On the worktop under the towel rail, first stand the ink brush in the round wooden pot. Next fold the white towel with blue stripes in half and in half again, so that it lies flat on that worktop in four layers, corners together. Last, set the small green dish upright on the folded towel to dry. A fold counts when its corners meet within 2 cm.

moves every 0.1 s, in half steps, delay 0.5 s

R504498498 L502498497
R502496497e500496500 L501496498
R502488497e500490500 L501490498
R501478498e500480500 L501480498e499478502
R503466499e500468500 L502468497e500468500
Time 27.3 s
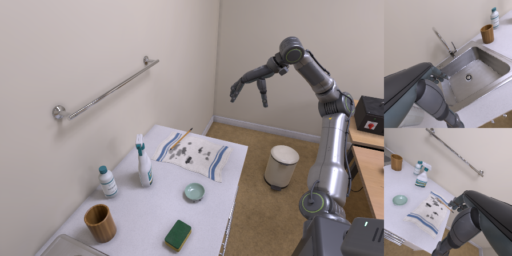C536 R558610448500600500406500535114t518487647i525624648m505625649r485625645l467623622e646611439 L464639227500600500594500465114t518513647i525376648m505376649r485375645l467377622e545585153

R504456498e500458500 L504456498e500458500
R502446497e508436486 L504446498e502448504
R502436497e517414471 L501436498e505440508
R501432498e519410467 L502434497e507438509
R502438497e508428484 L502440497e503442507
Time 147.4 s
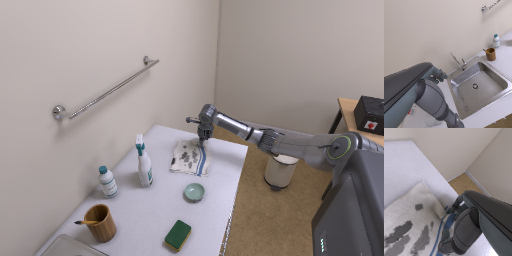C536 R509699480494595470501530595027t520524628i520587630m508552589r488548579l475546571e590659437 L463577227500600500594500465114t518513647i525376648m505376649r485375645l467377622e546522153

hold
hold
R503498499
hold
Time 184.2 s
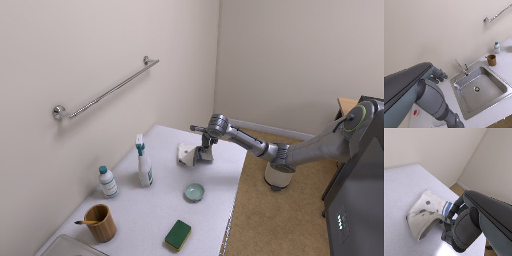C536 R511678449481598491507510599000t521542628i523560629m507553575r488551566l474550561e598658415 L463552227500600500594500465114t518513647i525376648m505376649r485375645l467377622e545498152

hold
hold
hold
hold
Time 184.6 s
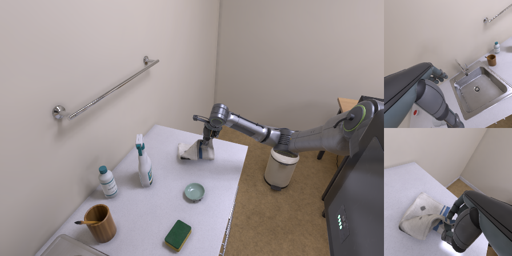C536 R513679460480596483507519598000t521542628i523560629m507553575r488551566l474550561e603649426 L464552227500600500594500465114t518513647i525376648m505376649r485375645l467377622e546498152

hold
R501500498
hold
hold
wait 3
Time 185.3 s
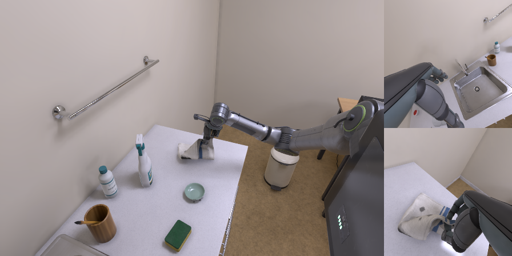C536 R513679461479596482507519598000t521542628i523560629m507553575r488551566l474550561e604648427 L463552227500600500594500465114t518513647i525376648m505376649r485375645l467377622e546497153

R503504507498500499500
R506510517496502500500
R507524535490504501500
R511536548486508501500
R510544553484508500500
R511546548486508501500
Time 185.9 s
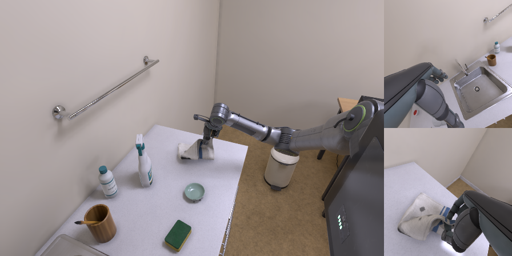C536 R513679461479596482507519598000t521542628i523560629m507553575r488551566l474550561e604649427 L463552227500600500594500465114t518513647i525376648m505376649r485375645l467377622e546497152

R509538536488506500500
R508528526493504500500
hold
hold
